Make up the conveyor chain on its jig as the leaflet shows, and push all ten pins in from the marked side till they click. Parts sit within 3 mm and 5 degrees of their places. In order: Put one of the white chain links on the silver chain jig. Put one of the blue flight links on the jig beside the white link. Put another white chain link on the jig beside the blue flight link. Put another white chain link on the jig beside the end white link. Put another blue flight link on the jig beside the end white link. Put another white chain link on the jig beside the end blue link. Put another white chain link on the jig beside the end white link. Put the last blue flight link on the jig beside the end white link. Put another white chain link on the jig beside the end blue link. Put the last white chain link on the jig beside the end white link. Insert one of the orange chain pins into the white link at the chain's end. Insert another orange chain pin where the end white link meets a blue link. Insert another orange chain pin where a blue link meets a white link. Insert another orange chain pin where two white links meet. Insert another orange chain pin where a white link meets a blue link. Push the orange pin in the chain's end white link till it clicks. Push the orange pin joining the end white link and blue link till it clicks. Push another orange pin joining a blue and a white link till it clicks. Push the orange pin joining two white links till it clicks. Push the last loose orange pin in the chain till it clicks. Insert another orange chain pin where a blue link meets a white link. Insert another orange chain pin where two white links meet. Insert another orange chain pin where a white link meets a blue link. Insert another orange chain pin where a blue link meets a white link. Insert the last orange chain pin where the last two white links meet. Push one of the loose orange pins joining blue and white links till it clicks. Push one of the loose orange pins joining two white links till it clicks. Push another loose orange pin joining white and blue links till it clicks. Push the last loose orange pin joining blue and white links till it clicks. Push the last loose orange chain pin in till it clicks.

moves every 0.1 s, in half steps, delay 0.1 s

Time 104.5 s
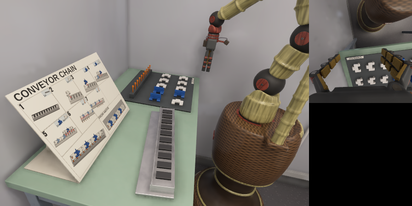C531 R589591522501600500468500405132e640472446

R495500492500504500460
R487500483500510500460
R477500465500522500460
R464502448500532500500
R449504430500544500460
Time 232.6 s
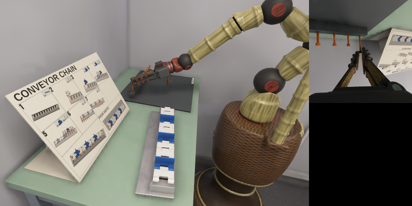C531 R482595469408538488513501401008e622504450

R516468465502484497500
R525474447505476496500
R536472424509464493500
R546466404510454492500
R553464387513444489500
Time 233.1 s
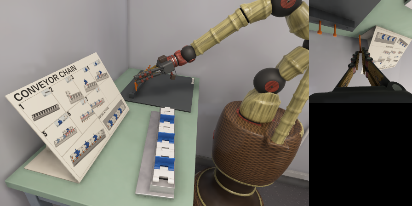C531 R488588456414543472533505406008e627497449

R556464380516438489500
R556468375521434489500
R559474374523432488500
R561480375528430489500
R562482376531428491500
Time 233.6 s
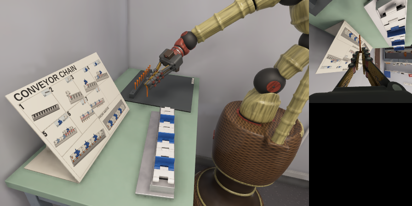C531 R502580424442558443577514437008e629487447

R561488378536426494500
R563492379539426498500
R560500380541424501500
R560506380544424505500
R560514380546424509500
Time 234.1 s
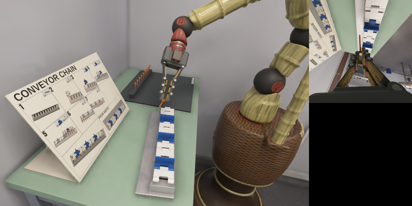C531 R518580390486583446597523510008e623481441

R561520383548426513500
R558526383547426519500
R558530383547428523500
R555534384545430527500
R554538386543434530500
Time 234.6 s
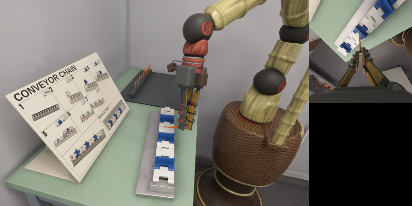C531 R531587362495598479569519570008e618481431

R549540394537440532500
R543536405532446533500
R537532419524454531500
R529530431519462527500
R519534449513472522500
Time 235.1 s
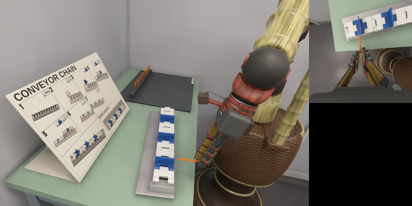C531 R542597337473596502524504597008e617486414

R508536463510480515500
R497538477505488510500
R492536490503492507500
R494526499
R496512502
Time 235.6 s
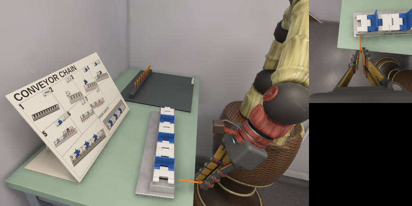C531 R542607329462592505510499600008e616491404

R501504503
hold
R502498501
R502496501
hold
R498496503
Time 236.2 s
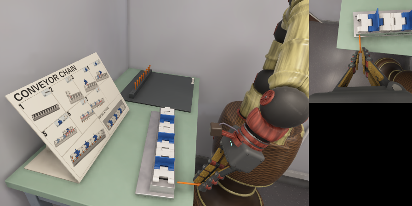C531 R541608329462592504510499600008e616492404

R493496503498502499500
R493494503
R497494501
hold
R502496501
hold
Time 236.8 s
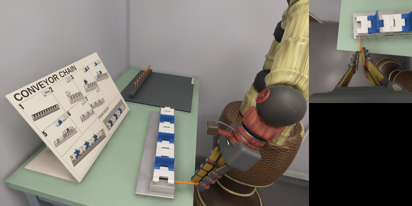C531 R540608329462593504510500599008e615492404

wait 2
R500496500
R497496501
R495498501
R492498502499500502500
R492496502
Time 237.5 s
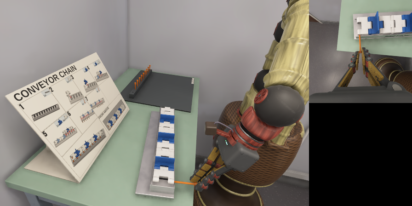C531 R538608329462593504510500599008e614492403

R492496502
R490496501
R490496501
R491496504
R491496504
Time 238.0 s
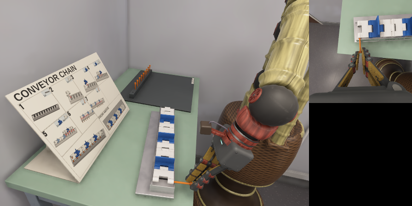C531 R535608329462592504510500599008e613492403

R491496504
R490496501
R492498502
R492496502
R491496504
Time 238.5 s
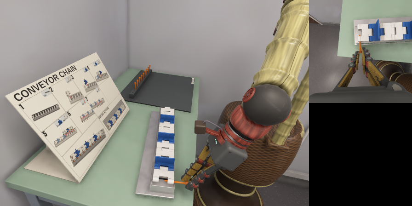C531 R532608330462592504511500599008e612493403

R492496502
R492496502
R492496502
R492496502
R492496502
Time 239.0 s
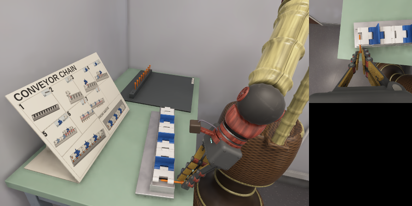C531 R530608330462592504510500599008e610493402

R493496503
R496496502500500500514
R499496502
hold
hold
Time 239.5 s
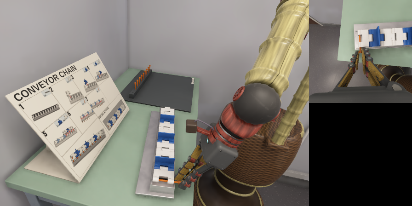C531 R528608330462593504511500599011e609494402

hold
hold
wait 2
R506488501
R509480501
R515464502
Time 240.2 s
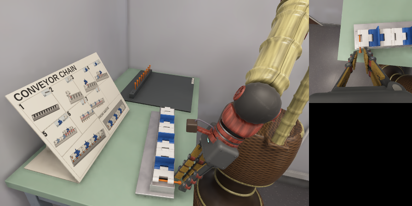C531 R528607330462592504510500599022e609493402

R516456508498504499500
R511454521495510492500
R501460540490518485500
R490468564484528476500
R482470585477536472500
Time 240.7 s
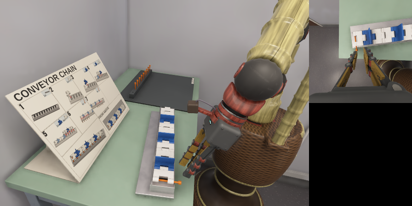C531 R530598336469595502519504598022e612489407

R477468605468548467500
R475466620463556464500
R472466628459562464500
R470468629458564465500
R470472629455566471500
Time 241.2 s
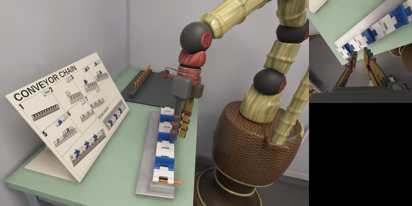C531 R523590364494598479564520574023e611483425

R470476629454568475500
R470482629454572479500e518504555
R470484629454574484500e522508548
R468490628453574488500
R465492628456574492500
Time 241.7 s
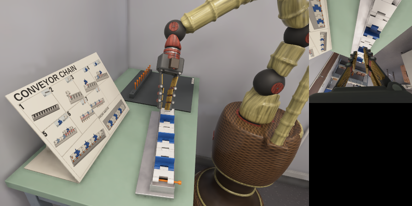C531 R515586398487582444597522511022e616482441

R465500628460574497500
R464506630462574501500
R466510631465574504500
R466512631468572507500
R467516629473570507500
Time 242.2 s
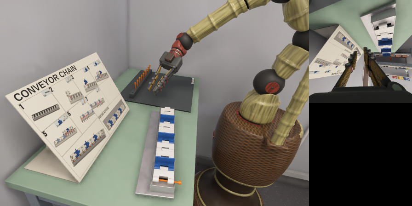C531 R505587431447559438581513443022e623485449

R466522627476568509500
R468526623482566510500
R470524620487560511500
R476520607490552508500
R478520592493544508500
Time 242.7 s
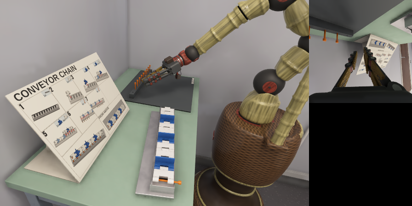C531 R497593463416543468537503407022e624492452

R481518570496534507500
R484518554497526505500
R483518536498520503500
R482520522501512503500
R484518507502506501500
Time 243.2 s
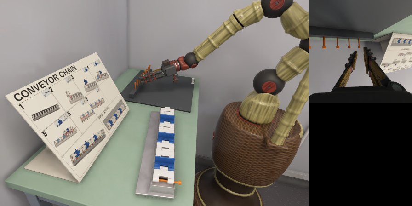C531 R492598480408538488513499401022e622499454

R489510498
R496504495
hold
hold
hold
hold
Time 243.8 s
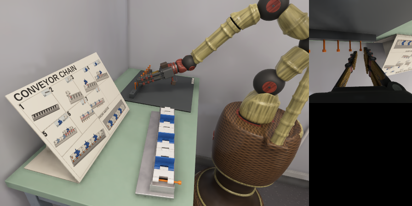C531 R489601480408538490511500401022e620501454

hold
R498498499
R494500499
R487504499
R483506497500500500478
R483504497
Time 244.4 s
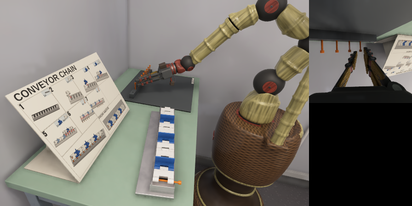C531 R487602479408538490511500401023e618502455

R489502498
hold
hold
hold
hold
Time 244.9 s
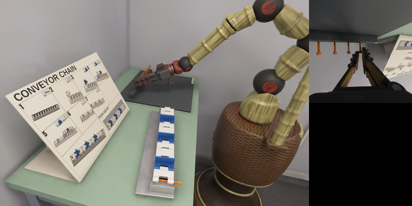C531 R485603479408538490511500401010e616503455

hold
hold
hold
R502488501
R502478501
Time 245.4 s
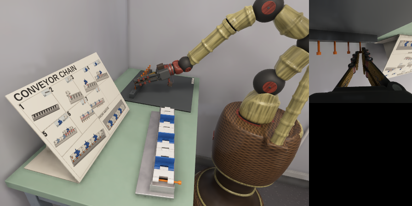C531 R485603479408538490511500401008e616503455

R502462501
R503452499
R504452493501496498500
R509460485501492498500
R516468465502484497500
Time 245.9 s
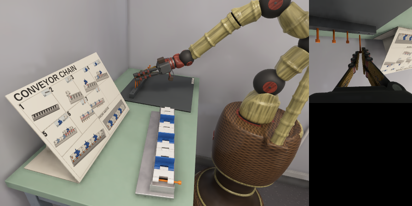C531 R485593478409539489513501401008e620499453

R526474445506476494500
R535472423510466492500
R543468405511456490500
R551466388514448488500
R556466380518440485500
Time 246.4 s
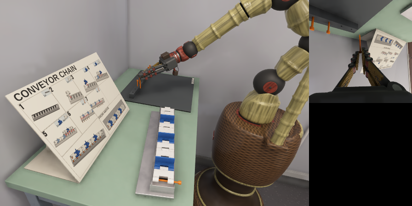C531 R493586460417546468539506408008e626491450

R558468376523436486500
R558472376526434488500
R558478376529432490500
R560484377532430489500
R559488379537428492500
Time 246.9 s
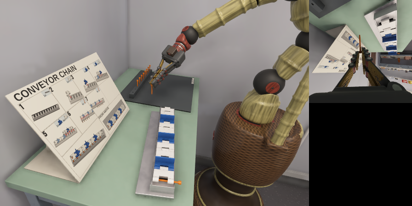C531 R507580428448565444582518445008e631483447

R559494379541426494500
R560500380543424498500
R560508380544424501500
R559514379545424506500
R558518381547424512500
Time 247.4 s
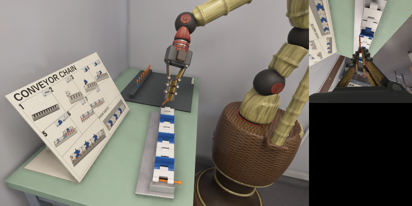C531 R521580397485587453596524514008e627479443

R557526382546426516500
R557530382546428521500
R554534383544428524500
R553538385542430527500
R548538393536438529500
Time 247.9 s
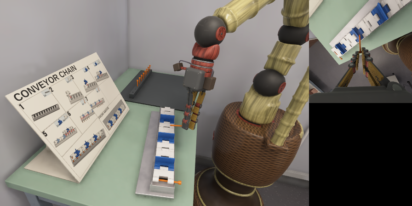C531 R534589366489599487561517578008e622479432

R544536403531444530500
R538530418524452526500
R529528431519462523500
R517532448512470519500
R509536461510478515500
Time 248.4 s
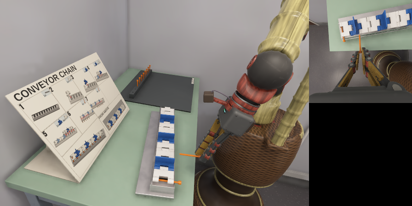C531 R544599342466594504517502599008e620484415

R499538478507486509500
R492534490501492505500
R492526498
R496516502
hold
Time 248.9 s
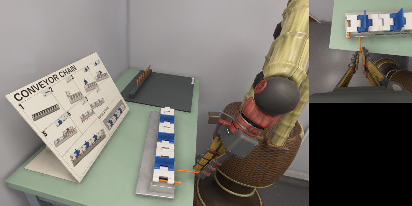C531 R542607338462592504510500600008e618487410

hold
hold
R498496503500502500500
R493496503
hold
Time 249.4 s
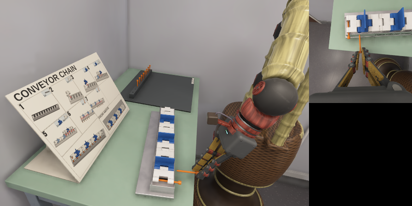C531 R542608339462592504511500599008e618488410

R499496502
R501496503502502501500
hold
R502498501500500500500
hold
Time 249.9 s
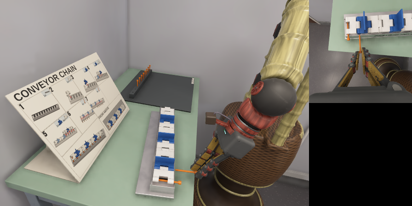C531 R541608339462592505511499599008e617488409

hold
hold
R500496500
R497496501
R495496501
R492496502
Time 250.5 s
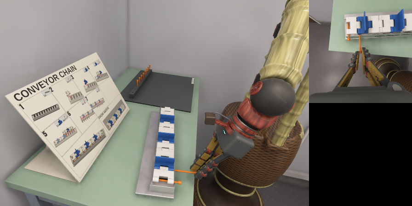C531 R540608339462592504511500599008e617488409

R492496502
R492498502
R492498502
R492498502
R491496504
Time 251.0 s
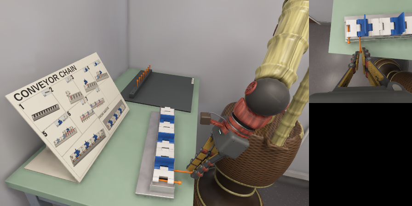C531 R538608339462592504511500599008e615488409

R489496503
R489496503
R491498504
R491498504
R491496504
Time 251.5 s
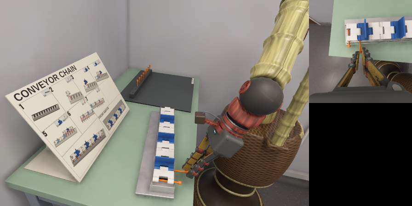C531 R534608339462592504511500599008e614489408

R492496502
R492496502
R492496502
R492496502
R492496502
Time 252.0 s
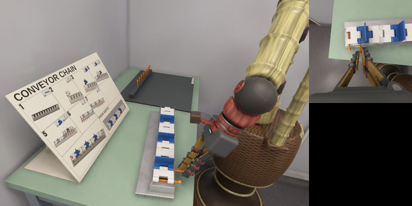C531 R532608340462592505511500599008e613489408

R492496502
R493496500
R495496501500500500514
hold
hold
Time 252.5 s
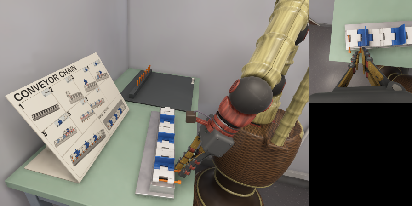C531 R529608340462592505511500599008e611490407

hold
hold
hold
hold
hold
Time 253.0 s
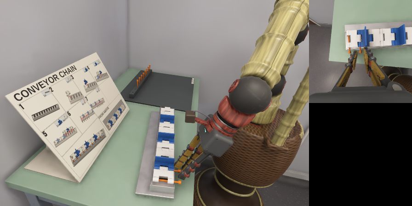C531 R529608340462592505511500599023e611490407

R504490500
R509480501
R515464502
R516454508498504499500
R511454521494510494500
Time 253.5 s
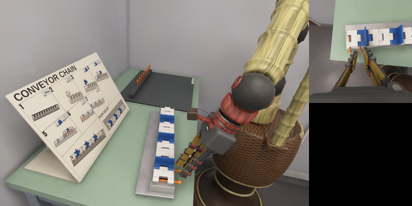C531 R530605340462592505511500599023e613488409

R501462540489518487500
R491472565485528479500
R484476586479538473500
R478478606470550468500
R475472620464558467500
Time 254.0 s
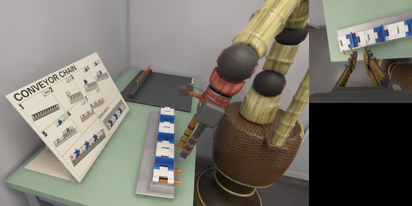C531 R530597352475597500531508595023e614483418

R474474629460564469500
R474478629458566473500
R473482626457568474500
R472482625455570478500
R467484625455572482500
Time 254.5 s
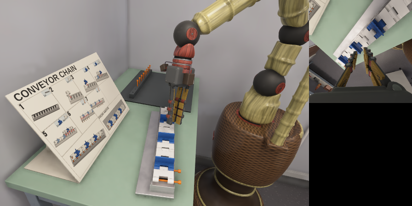C531 R522591384494595471579522557023e616480435

R466486627454572487500
R468492628454572491500
R469494630456574495500
R469498630459574499500
R466502631461574502500
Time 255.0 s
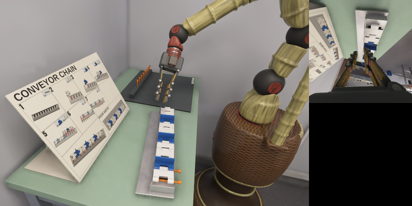C531 R513589417475577442597521487022e620481447

R466506631464572506500
R466508631467570508500
R469510630471568510500
R469514630475568511500
R469516626479562511500
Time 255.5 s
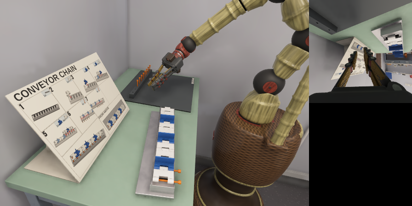C531 R504591451435556448568510427023e622486453

R470516620484558511500
R474516606488550512500
R479514590491542511500
R480512572495534509500
R483512555497526505500
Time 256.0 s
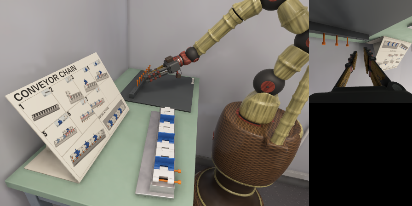C531 R497595481412542477527502404023e620493457

R482514534498518503500
R481518519499512502500
R484518504501506503500
R489510498
R498504496
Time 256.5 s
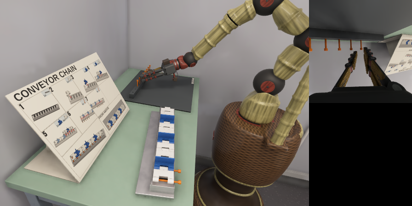C531 R492600490408538489512500401023e616497459

R501498498500500500500
hold
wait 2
R501496498
hold
R501498498
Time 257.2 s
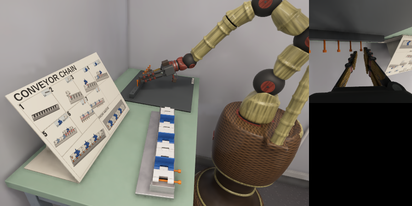C531 R492601490408538489511500401023e616498460

hold
hold
R503496499
hold
R498498499
R494500499
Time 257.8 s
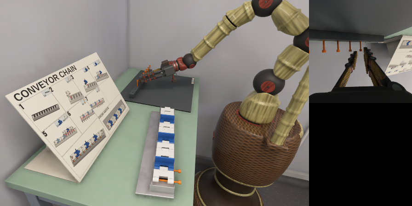C531 R492601489408538489511500401023e616498459

R486504496
R481504496500500500478
R483504497
R491500499
R498498499
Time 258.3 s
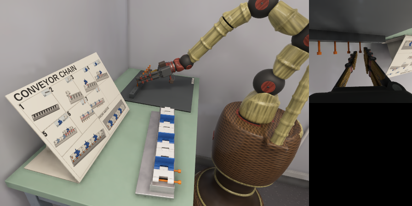C531 R487603489408538489511500401022e613500460

hold
hold
hold
hold
hold
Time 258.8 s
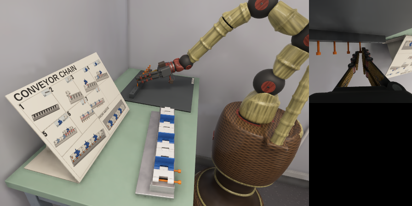C531 R487603489408538489511500401009e613500460

hold
R502488501
R502478501
R502462501
R503452499
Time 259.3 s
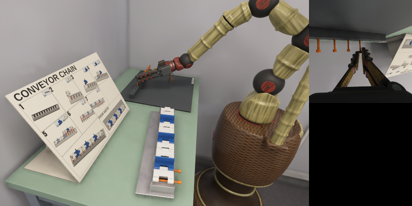C531 R487600489408538489511500401008e613499460

R504450493500498500500
R509460485502494497500
R516470465505486496500
R523474446506476494500
R535472423510466492500
